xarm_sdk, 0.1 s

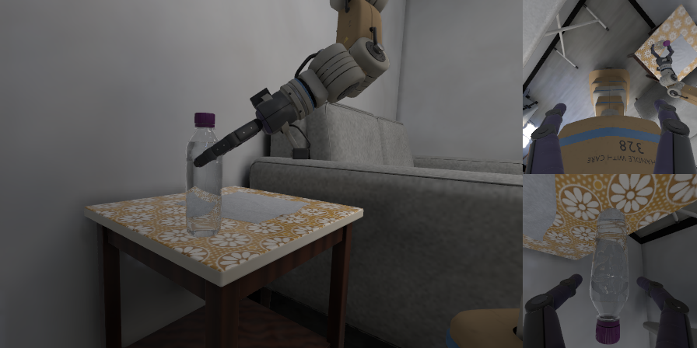R 427 -349 624, 82 -4 -57, 5 100 0, 81, tips 0 -49 146, 0 48 146. L 284 -10 1131, 0 0 -100, 0 -100 0, 126, tips 0 75 146, 0 -74 147. Camera 386 98 650, -9 -99 -11, -100 9 3
right.set_servo_cartesian([427.3, -349.4, 624.5, -180.0, 55.1, 177.1])
right.set_gripper_position(546)
right.move_thumb(0.0, -49.3, 145.9)
right.move_index(0.0, 48.2, 146.5)
left.set_servo_cartesian([283.9, -10.2, 1131.1, 179.8, 0.1, 0.0])
left.set_gripper_position(850)
left.move_thumb(0.0, 74.6, 146.0)
left.move_index(0.0, -74.0, 146.5)

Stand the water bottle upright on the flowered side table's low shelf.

right.set_servo_cartesian([427.7, -349.5, 624.4, -180.1, 55.1, 177.0])
right.set_gripper_position(477)
right.move_thumb(0.0, -43.3, 145.9)
right.move_index(0.0, 43.2, 146.5)
left.set_servo_cartesian([283.9, -10.4, 1131.0, 179.8, 0.1, 0.0])
